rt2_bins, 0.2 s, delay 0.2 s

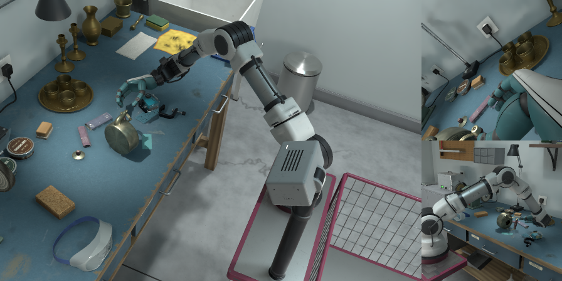R 938 -209 100, -7 95 -32, 98 0 -21, 47, tips 15 16 124, 21 78 125, 4 78 125, -12 78 122. Camera 286 998 1242, 19 -70 -69, -92 -36 12

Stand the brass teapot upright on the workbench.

0 125 147 121 128 128 130 170 128 130 128 128 125 128 128 125 128 128 125 128
